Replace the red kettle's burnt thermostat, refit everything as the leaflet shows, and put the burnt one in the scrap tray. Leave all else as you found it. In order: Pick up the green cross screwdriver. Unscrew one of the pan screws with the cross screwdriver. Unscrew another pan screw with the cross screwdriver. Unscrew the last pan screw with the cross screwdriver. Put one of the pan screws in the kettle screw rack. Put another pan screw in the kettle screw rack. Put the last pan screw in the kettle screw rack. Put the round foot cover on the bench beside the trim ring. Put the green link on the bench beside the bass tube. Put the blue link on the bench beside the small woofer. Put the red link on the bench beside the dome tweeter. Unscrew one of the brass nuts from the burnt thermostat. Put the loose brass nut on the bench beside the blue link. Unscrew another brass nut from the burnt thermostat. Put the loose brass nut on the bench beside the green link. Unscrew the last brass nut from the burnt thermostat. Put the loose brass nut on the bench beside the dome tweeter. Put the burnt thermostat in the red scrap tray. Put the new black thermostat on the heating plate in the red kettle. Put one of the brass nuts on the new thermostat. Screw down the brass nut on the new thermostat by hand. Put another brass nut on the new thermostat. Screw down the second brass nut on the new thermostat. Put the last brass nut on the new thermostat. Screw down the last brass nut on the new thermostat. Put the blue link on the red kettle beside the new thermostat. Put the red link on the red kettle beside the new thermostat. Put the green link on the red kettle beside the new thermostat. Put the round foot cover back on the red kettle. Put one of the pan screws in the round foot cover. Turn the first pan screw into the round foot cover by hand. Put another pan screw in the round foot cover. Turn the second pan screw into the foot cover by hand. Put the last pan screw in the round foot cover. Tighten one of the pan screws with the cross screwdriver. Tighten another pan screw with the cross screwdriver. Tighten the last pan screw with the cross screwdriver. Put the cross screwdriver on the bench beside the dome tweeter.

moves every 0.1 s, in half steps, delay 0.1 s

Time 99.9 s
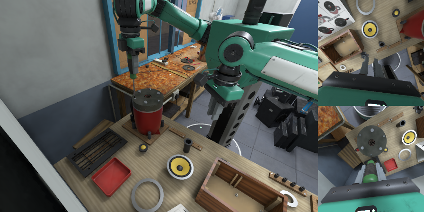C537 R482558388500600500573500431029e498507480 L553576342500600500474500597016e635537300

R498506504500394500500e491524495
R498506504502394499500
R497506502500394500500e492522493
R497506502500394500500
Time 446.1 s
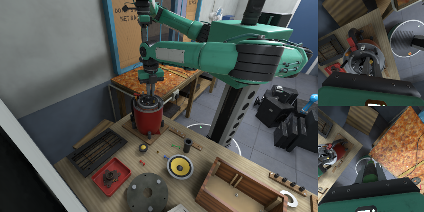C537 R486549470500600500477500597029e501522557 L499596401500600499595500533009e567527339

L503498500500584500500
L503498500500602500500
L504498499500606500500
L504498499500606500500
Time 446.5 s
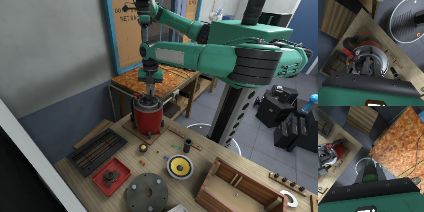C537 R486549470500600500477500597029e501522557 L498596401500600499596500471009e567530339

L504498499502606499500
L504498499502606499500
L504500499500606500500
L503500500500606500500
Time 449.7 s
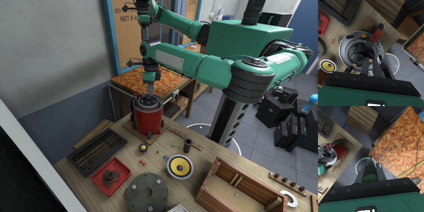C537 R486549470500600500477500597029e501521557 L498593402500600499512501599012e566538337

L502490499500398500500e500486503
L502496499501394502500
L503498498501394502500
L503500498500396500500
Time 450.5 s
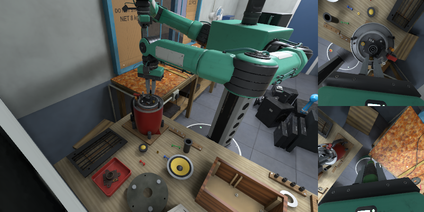C537 R486549470500600500477500597029e501521557 L498592402500600500401500512015e566535338

L504498499500394500500
L502498499501394502500
L503498500501394502500
L504498499500394500500
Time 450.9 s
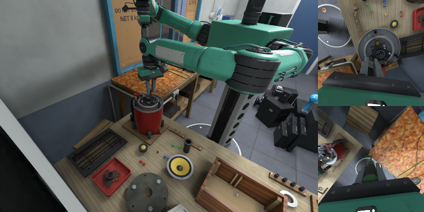C537 R486549470500600500477500597029e501521557 L498592402500600500423500436015e567532338

L504498499500396500500
L502498499500394500500e498484507
L502498499500394500500
L503498500500394500500
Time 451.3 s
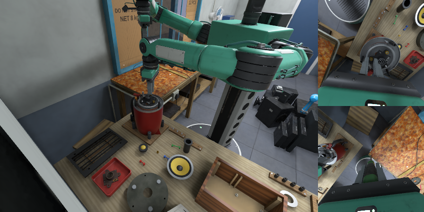C537 R486550470500600500477500597029e501521557 L498592402500600500492500400015e567529338

L503498500498394501500
L504498499498394501500
L504506499501396502500
L503514500501396502500
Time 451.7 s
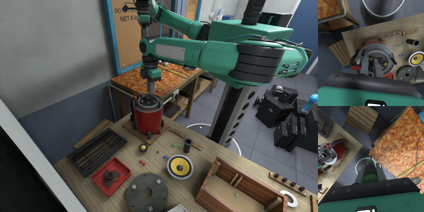C537 R486549470500600500477500597029e501521557 L499592402500600499567500426015e567527339

L503516500500394500500
L500514500500394500500
L500508500500394500500
L502502499500402500500e499488506
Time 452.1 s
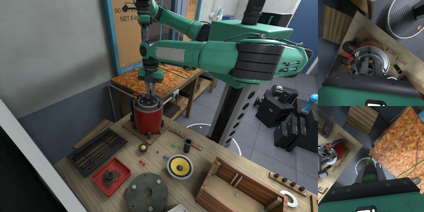C537 R486549470500600500477500597029e501521557 L498596402500600500600500496015e566526340

L503500498500438500500
L503498498500478500485
hold
hold
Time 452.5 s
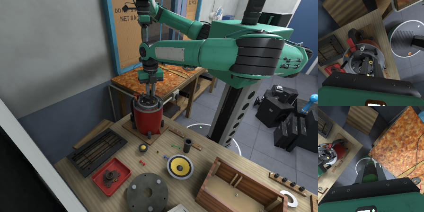C537 R486549470500600500477500597029e501521557 L498596402500600500594500534010e566524341

hold
L503498498501508502500
L503498498501546502500
L503498498500584500500
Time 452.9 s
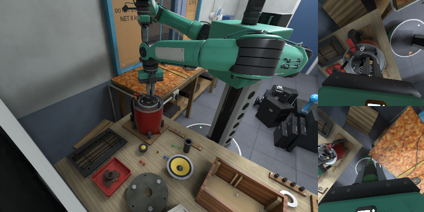C537 R486549470500600500477500597029e501521557 L498596402500600500598500519009e567525340

L504498499500602500500
L504498499500604500500
L503498498498606501500
L503498498500606500500
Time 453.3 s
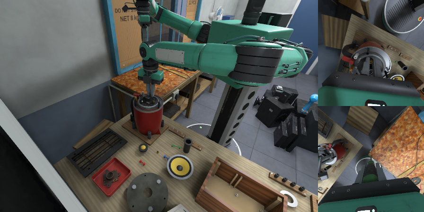C537 R486549470500600500477500597029e501521557 L499596401500600500583500444009e567529339

L502498499500606500500e499512498
L502498499500606500500
L503498500500606500500
L503498500501604502500
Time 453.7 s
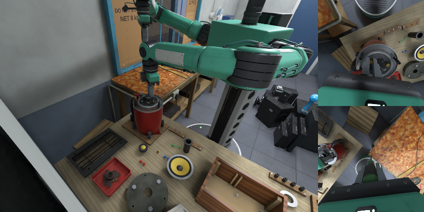C537 R486549470500600500477500597029e501521557 L499596401500600500516500401009e566531338

L503498500501604502500
L503498498500606500500
L503498500500606500500
L503498500500606500500e498506501
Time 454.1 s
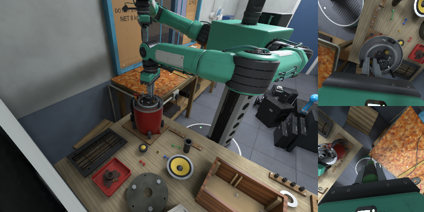C537 R486549470500600500477500597029e501521557 L498596401500600500440500420009e566534338

L503498500500606500500
L503496500500606500500
L504498502500608500500
L504498502500604500500
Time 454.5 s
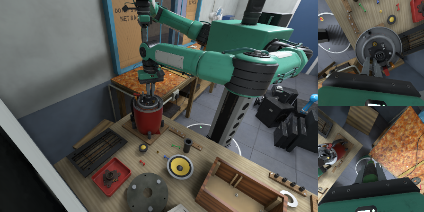C537 R485550470500600500477500597029e501521557 L498596401500600499401500487009e566535338

L504498502500606500500
L503496500502606499500
L504496499502604499500
L504496499500604500500
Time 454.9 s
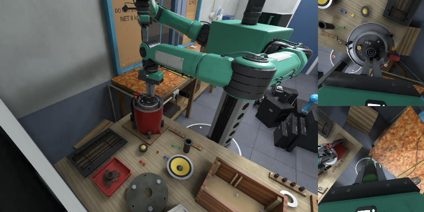C537 R485550470500600500477500597029e501521557 L498596401500600500422500562009e566537337

L504496499500606500500e498504501
L503496498499606498500
L503498498499606498500
L503498498500598500500
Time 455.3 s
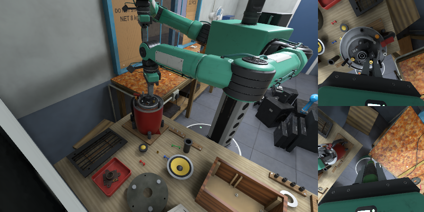C537 R486549470500600500477500597029e501521557 L498596401500600500491500600010e566538337

L504498499500562500500
hold
hold
L504498499500500500500
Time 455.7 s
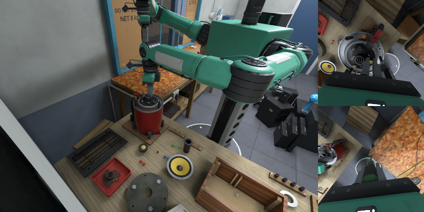C537 R486550470500600500477500597029e501521557 L498596401500600500519500598009e566539337

hold
L504498499500500500514
L504498499500500500503
L504496499
L503488498
L503478500500492500500
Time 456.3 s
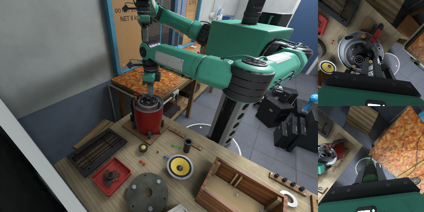C537 R486549470500600500477500597029e501521557 L498596401500600500519500598012e566539337

L504476502500454500500
L504482502500416500503
L504490499500398500500e501484502
L503496498500396500500
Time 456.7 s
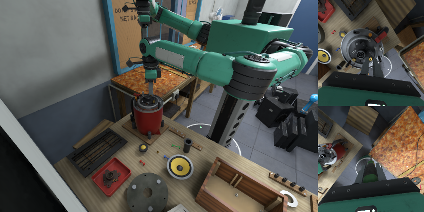C537 R486549470500600500477500597029e501521557 L499592402500600500476500597015e566535338

L502498499500394500500
L502498499501394502500
L502498499501394502500
L503498498500394500500
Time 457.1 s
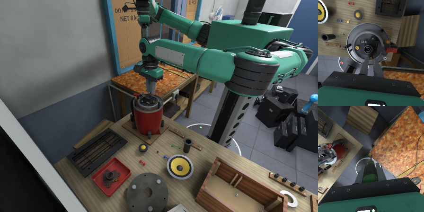C537 R486549470500600500477500597029e501521557 L498592402500600500413500550015e567534338

L504498499500394500500
L504498499500394500500
L504498499500396500500e500488503
L503498500500394500500
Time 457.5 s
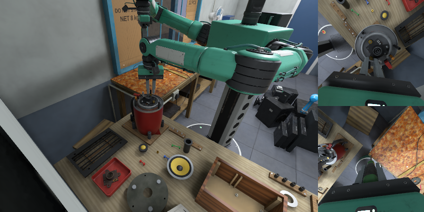C537 R486549470500600500477500597029e501521557 L499592401500600500404500472015e567532338

L502498499498394501500
L502498499500394500500
L503498500501394502500
L503500500501394502500e499484506
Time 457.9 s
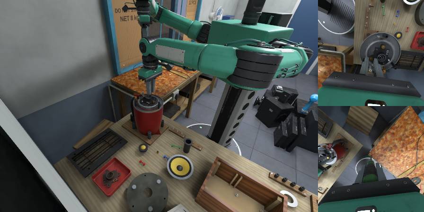C537 R486550470500600500477500597029e501521557 L498592401500600500454500411015e567529338

L502500499500396500500
L502496499500394500500
L503498500500394500500
L504498499500394500500
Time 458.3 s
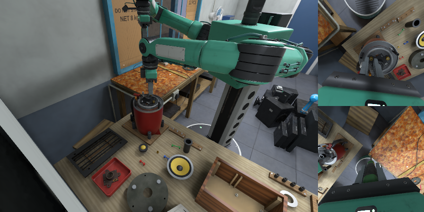C537 R486549470500600500477500597029e501521557 L498592401500600500532500405015e567526339

L504506499500394500500
L504514499500394500500
L503516500500394500500
L502516499500394500500
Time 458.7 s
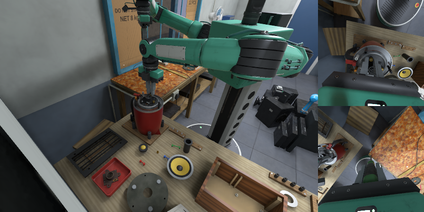C537 R486549470500600500477500597029e501521557 L499594401500600500591500458015e567524340

L502508499498394501500
L502502499498402501500
L503498500500440500500
L504498499502478499485
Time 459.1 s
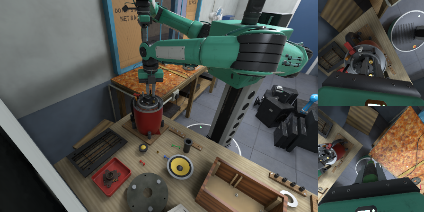C537 R486549470500600500477500597029e501521557 L498596402500600499596501529015e567522341

hold
hold
hold
L503498498498508501500
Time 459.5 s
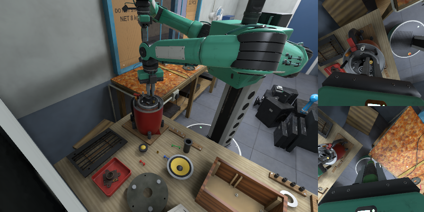C537 R486549470500600500477500597029e501521557 L498596402500600500594500533009e567522341

L503498498500546500500e498502501
L503498498500586500500
L503498498500602500500
L504498499500604500500
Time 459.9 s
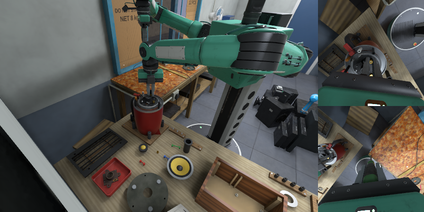C537 R486549470500600500477500597029e501521557 L499596401500600500599500490009e567523340

L502498499500604500500
L502498499501606502500
L502500499501606502500
L503500500498606501500
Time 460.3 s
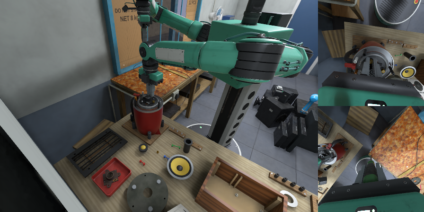C537 R486549470500600500477500597029e501521557 L499596401500600500562500422009e567528339

L503500500498606501500
L503500500500606500500
L501500502500606500500
L501500502500606500500e497508502
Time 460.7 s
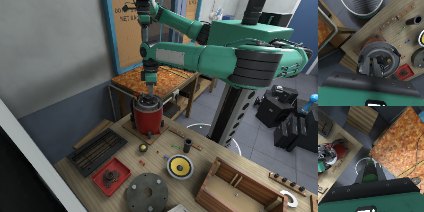C537 R486549470500600500477500597029e501521557 L499596401500600499487499401009e566531338

L503500500502606499500
L503500500502606499500
L501498502501606502500
L502498503501606502500
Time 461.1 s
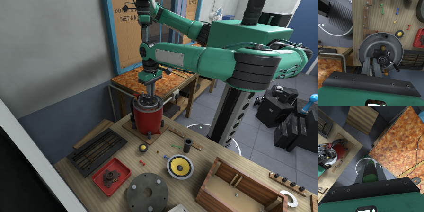C537 R486549470500600500477500597029e501522557 L498596401500600499420500440009e566532338

L505500503502608499500
L504500502502606499500
L503498500500606500500
L504498499500606500500e497504502
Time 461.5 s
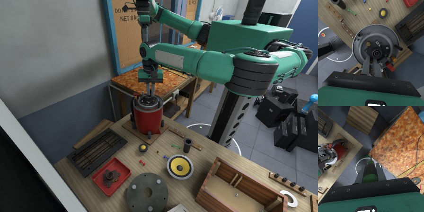C537 R486549470500600500477500597029e501522557 L498596402500600500401500517009e566535338

L504498499500606500500
L506498501500606500500
L506498501499606498500
L506500498499606498500
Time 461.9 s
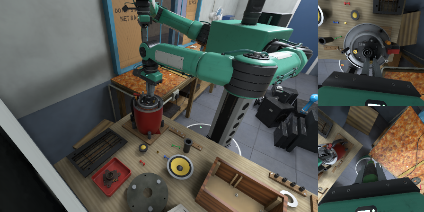C537 R485550470500600500477500597029e501521557 L498596402499600500444500583009e566536338

L506500498500606500500
L506500498500598500500
L506498498499562498500
L505500496499522498500
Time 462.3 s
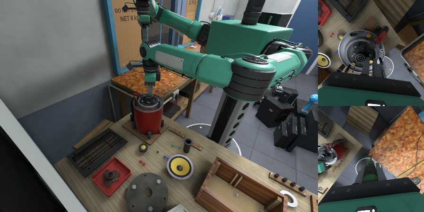C537 R486549470500600500477500597029e501521557 L498596402499600500515500599009e566538337

hold
hold
L504498499500500500500
hold
hold
